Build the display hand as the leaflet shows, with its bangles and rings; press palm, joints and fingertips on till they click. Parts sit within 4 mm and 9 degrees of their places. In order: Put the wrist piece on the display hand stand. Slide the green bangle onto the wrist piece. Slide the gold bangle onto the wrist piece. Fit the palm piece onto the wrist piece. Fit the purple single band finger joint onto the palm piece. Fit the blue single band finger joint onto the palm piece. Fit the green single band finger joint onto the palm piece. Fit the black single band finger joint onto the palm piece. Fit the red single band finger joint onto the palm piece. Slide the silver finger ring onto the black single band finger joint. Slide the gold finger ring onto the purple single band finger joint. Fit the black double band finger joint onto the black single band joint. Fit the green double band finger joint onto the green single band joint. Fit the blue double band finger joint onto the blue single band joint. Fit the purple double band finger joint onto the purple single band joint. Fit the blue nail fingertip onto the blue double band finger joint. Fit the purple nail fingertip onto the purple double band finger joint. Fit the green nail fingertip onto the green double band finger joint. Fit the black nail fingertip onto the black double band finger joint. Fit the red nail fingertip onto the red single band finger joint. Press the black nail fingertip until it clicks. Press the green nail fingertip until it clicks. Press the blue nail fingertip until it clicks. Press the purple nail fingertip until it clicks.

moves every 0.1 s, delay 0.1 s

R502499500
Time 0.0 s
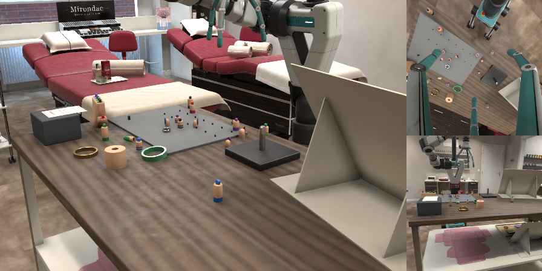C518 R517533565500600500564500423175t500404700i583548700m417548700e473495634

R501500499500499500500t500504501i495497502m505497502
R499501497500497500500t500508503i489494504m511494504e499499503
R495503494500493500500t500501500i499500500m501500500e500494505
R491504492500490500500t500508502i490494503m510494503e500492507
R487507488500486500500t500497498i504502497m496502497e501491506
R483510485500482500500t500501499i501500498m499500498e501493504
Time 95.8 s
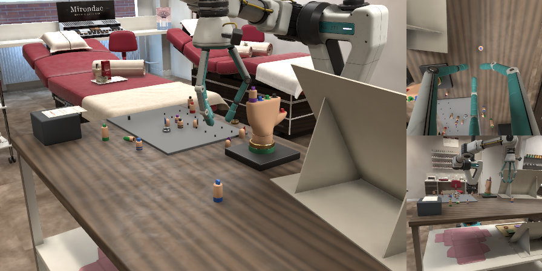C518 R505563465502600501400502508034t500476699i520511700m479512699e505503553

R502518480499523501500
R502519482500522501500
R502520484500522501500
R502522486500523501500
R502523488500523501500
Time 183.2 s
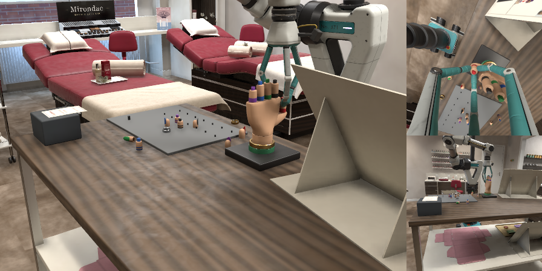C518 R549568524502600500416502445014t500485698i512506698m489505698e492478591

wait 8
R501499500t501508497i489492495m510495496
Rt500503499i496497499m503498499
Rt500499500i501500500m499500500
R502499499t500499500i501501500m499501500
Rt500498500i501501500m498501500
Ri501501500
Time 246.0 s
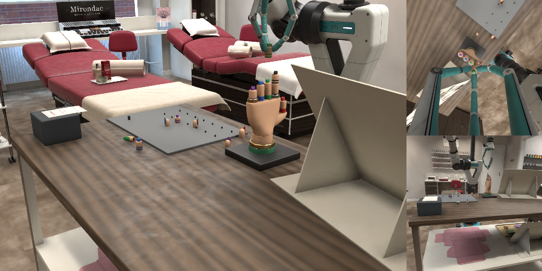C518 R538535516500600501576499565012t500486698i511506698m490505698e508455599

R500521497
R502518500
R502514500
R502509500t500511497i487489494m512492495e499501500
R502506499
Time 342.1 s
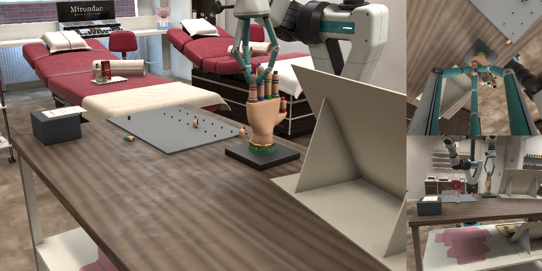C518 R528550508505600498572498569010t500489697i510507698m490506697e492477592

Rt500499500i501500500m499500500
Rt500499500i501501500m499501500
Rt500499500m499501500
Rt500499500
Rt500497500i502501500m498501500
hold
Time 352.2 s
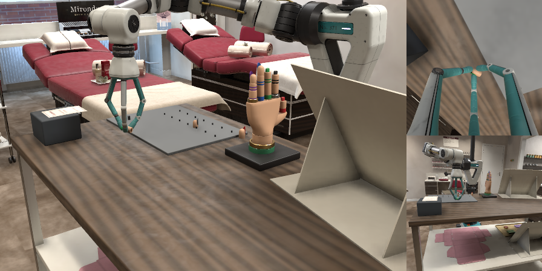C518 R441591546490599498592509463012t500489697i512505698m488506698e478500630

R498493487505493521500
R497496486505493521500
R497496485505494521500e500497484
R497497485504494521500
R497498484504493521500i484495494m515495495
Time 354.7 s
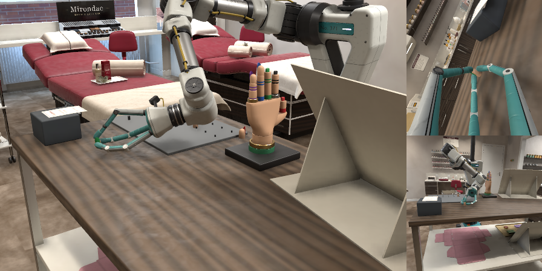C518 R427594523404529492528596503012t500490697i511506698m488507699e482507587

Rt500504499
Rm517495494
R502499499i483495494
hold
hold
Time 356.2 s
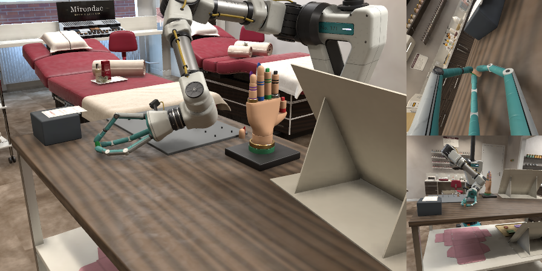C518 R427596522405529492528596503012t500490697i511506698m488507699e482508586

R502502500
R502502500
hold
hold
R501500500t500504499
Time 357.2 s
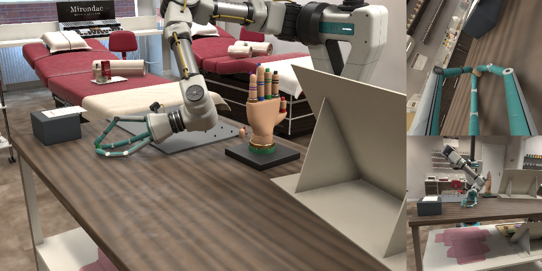C518 R427598522404528492528596503012t500489698i511506698m488506699e482509586

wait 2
Rt500502499i490497497m510498497
Rt500501500i499500500m501500500
R502499500t500499500i500501500m499500500
Ri500501500
R501498500m500501500
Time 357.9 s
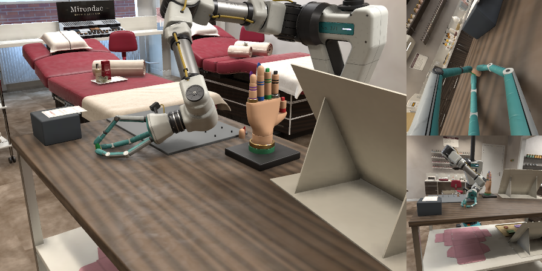C518 R428598522405529492528596503015t500488698i513506699m486506699e482509586

Rt500499500i500501500
Rt500498500i501502500m499502500
R501498500i502502500
hold
hold
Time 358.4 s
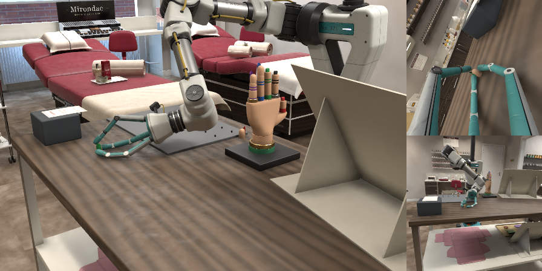C518 R427597522405529492528596503019t500486698i515508699m485508699e482509586

Rt500496501i502501500m498502500
R502497500t500495501i502502500m497502500
R501496500t500493501i505503500m495503500
R501496500t500495501
R501496500t500495501i504503501m496503501
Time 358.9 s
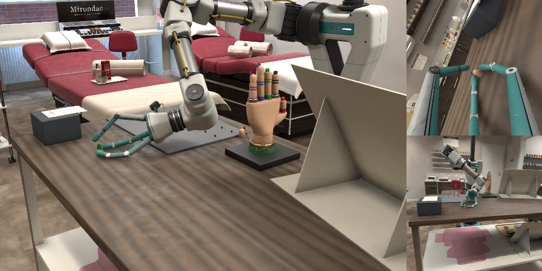C518 R427597522405529492528596503031t500478699i519511699m481511699e482509586

R501496499
Rt500498500m498501500
hold
R502498500i501500500
hold
hold
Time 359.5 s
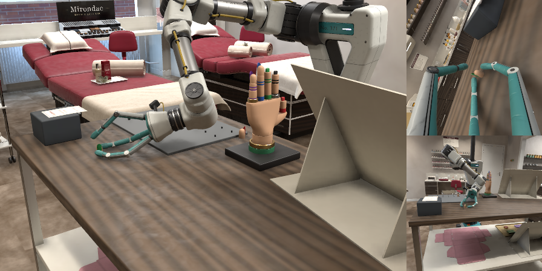C518 R427596522405529492528596503038t500475700i522513700m478512699e482508587

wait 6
R501498500500500498500
R501497500501499495500
R500495500502499491500e498488514
R500494501502498488500
R500494500503497484500
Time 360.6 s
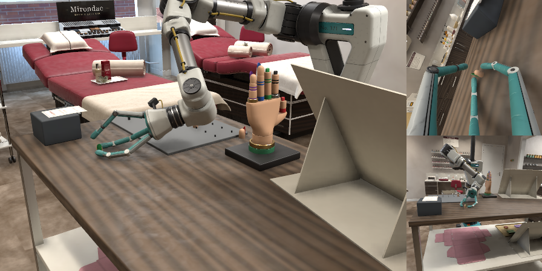C518 R427596522407535492535594504038t500475700i522513700m478512699e481505591

R500494500503497481500e494490534
R500493500504497479500e491496539
R499492500503497478500
R499494500504496478500
R497491498503496479500
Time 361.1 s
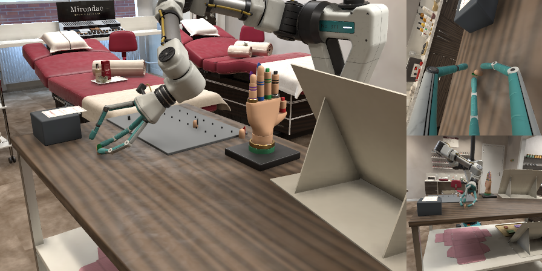C518 R428596523422562491561578512038t500475700i522513700m478512699e478501605

R499491499503496479500
R499492499503496479500
R498494499504497478500
R497494499504497478500
R497494499503496479500
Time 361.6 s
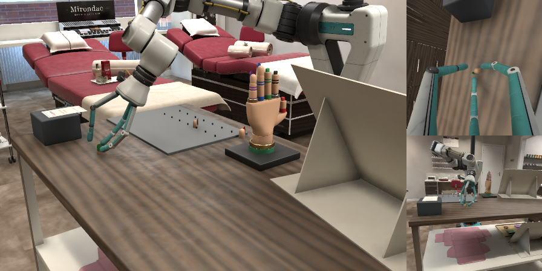C518 R428595522447584492582554520038t500475700i522513700m478512699e477503611

R496495500503496479500
R496497500503496479500
R496497499503497479500
R496498499503497480500
R496497499503497482500
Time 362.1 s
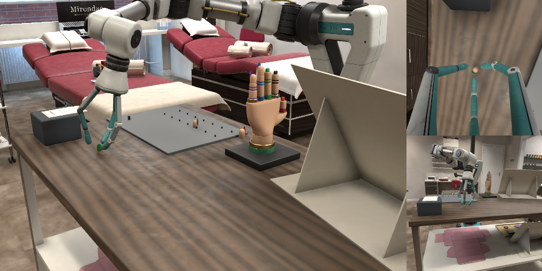C518 R428594522477597496594523526038t500475700i522513700m478512699e476509607

R497498498503497485500
R498498499502498488500
R500499499501498491500
R501499500501499494500m501500500
R501502501
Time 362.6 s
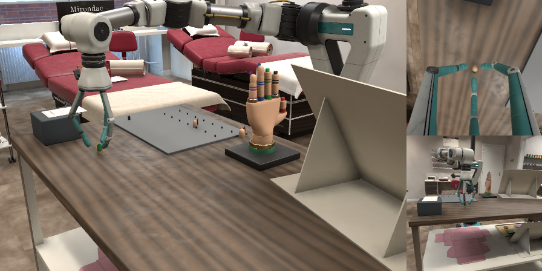C518 R427594522498600499595502530038t500475700i522513700m478512699e477515598

R501503500t500501500i499499500
R502505500500500500500
R502506501t500501500i498499500m501499500
R502506501
R501505500
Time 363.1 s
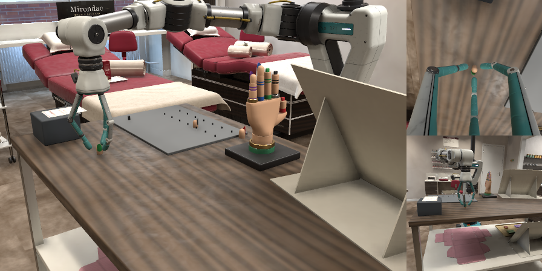C518 R427597522500600499595500531035t500476700i521512700m479512699e477516598

R502504500
hold
R502501500
R501499500
hold
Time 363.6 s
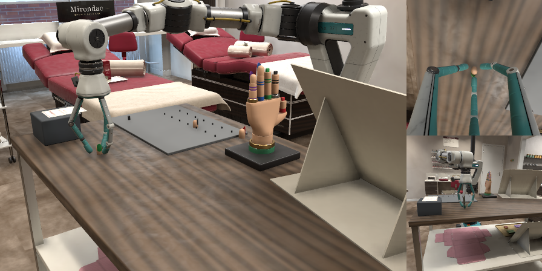C518 R427599522500600499595500530034t500476700i520511700m479512699e477517597

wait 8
Rt500503500i497499500m501499500
Rt500502499i497499499m502499500
Rt500507498i491495497m508496498
R503499500t500502500i499499500m503499500
Rt500503500i496498499m504498499
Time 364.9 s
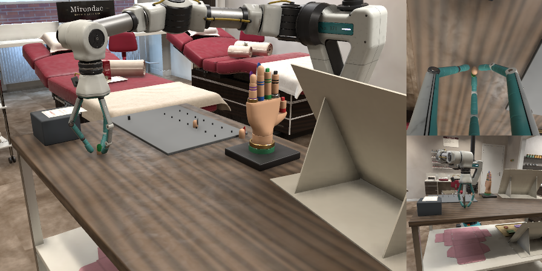C518 R427599522500600499595500530022t500482698i514508698m485509698e477517597

Rt500498501i503501501m498501501
Rt500499501i502501501
Ri502501501
Rt500504499i495497499m505497499
Rt500502499i499499500m500500501
Rt500503499i498499499m502499499
Rt500507499i493496498m507496498
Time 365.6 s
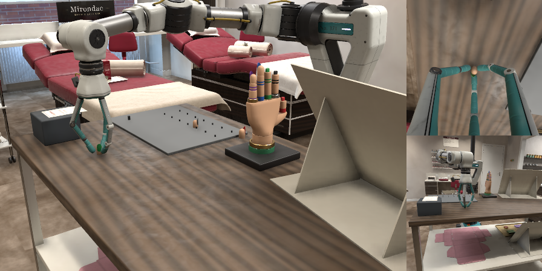C518 R428599522500600499595500530020t500483699i514508699m485509699e477517598

Rt500502501i499500501m502499501
Rt500502500i496498500m504498500
Rt500506497i490494496m510494496
Rt500512495i483490493m517490493
Ri485491493
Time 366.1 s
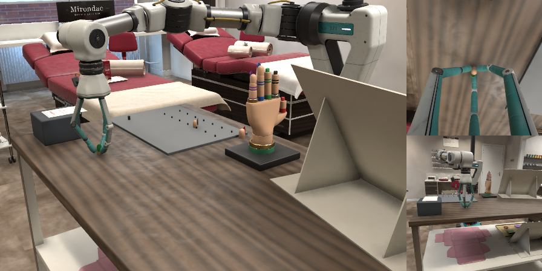C518 R428599522500600499595500530012t500487698i510506698m489506698e477517598

Rm515491494
hold
hold
Ri486492494
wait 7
R501493500
R501488500
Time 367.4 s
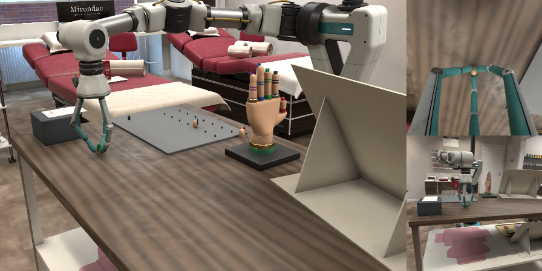C518 R427598522500600499595500530011t500487698i510505698m490506698e477517598

R501480500
R502476500
R502477500500497500500
R503481500500494500500
R504483500500489500500
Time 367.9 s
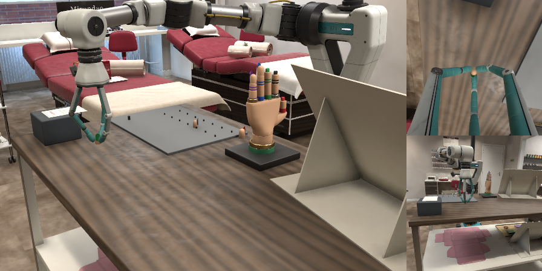C518 R427590522500600499594500533011t500487698i510505698m490506698e478513598

R506480501501484500500e503490498
R511474501501477500500
R518469500500472500500
R528468498500466500500
R535468497500462500500
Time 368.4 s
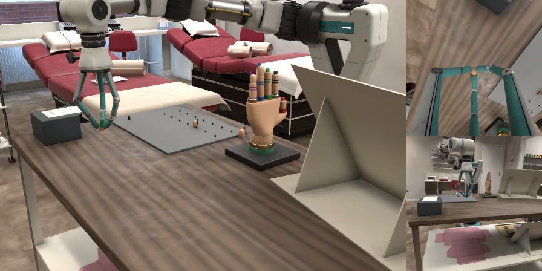C518 R433579522500600499576500565011t500487698i510505698m490506698e478506600

R541468497500459500500
R544468498500459500500m514490493
R545470497501458499500
R544472496501458499500
R544473496501458499500
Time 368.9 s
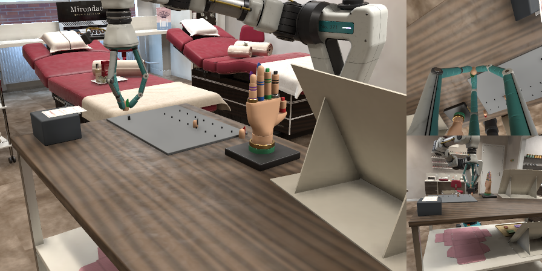C518 R452566521500600500522500598011t500487698i509505698m490506698e479499606

R543473497500458500500e503488506
R544472497500458500500
R544471497500458500500
R544472496501458499500
R544473496501458499500
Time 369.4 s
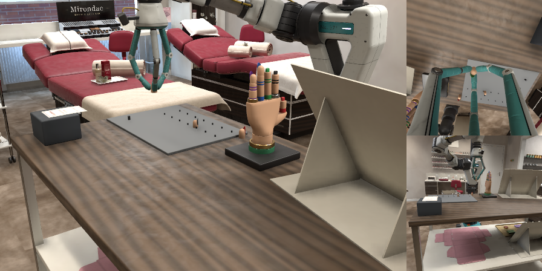C518 R471554520499600500458500591011t500487698i509505698m490506698e481494608

R544473496501458499500
R544472497500458500500e505488497
R544473498500458500500
R544474498500458500500
R545475497500458499500
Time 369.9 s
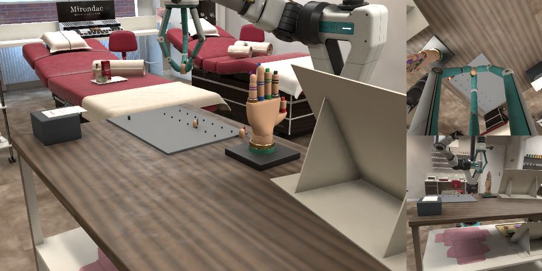C518 R490542520499600500411499546011t500487698i509505698m490506698e483488606

R546475496500458500500
R547475496500458500500
R547476497500458500500e507491487
R546480496501460500500e509485489
R545483497501462500500i486491494m514491494e511482491
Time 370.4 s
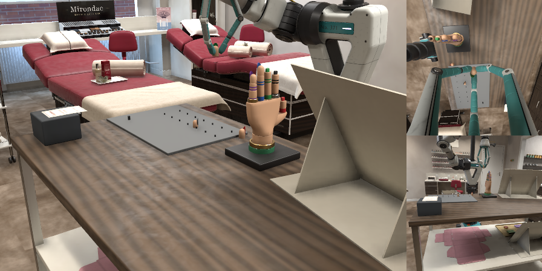C518 R509532518499600499401499483011t500487698i509505698m490506698e486484601

R541486496500466500500
R535490496500471499500
R526493496500478499500
R521495497500483499500
R521495498500489500500
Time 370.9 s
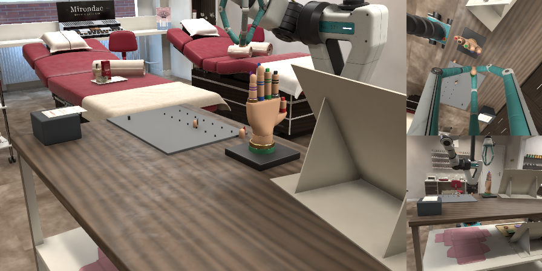C518 R524528517499600499417499444011t500487698i509505698m490506698e490480595

R523496497500494500500
R528497496e507493490
R532500495
R529508495
R522516496
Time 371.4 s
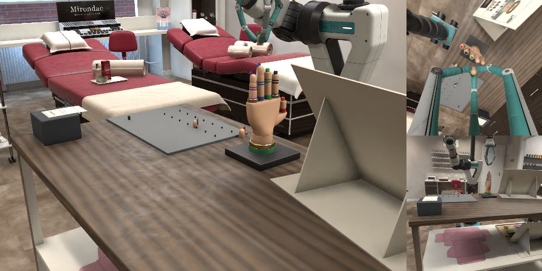C518 R535528516499600499421499439011t500487698i509505698m490506698e493477590

R512521497
R506521499
R503518500
R502514501
R501511501
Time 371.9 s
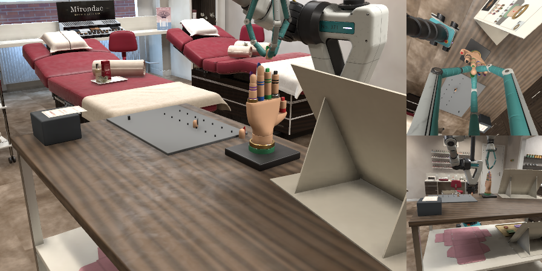C518 R538537515499600499421499439011t500487698i509505698m490506698e491481589

R502507501
R502503500i487490494
hold
hold
hold
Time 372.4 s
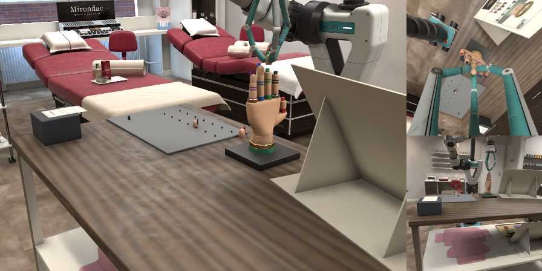C518 R538539515499600499420499439011t500487698i510505698m490506698e491482589

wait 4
R501501500
R501502500
R500503500501501501500i486491494m513490494
R500503500501502501500e501498501
R500503500501503501500
R500502500
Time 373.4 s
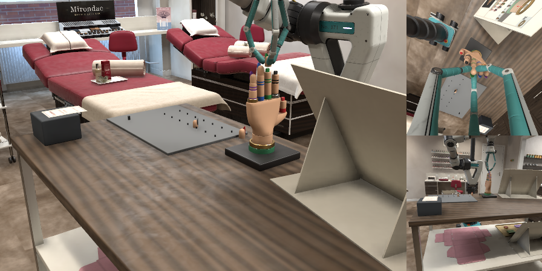C518 R537541515498600500419499441011t500487698i510505698m489505698e491482589

hold
R501501500
hold
R502501500
R501501500
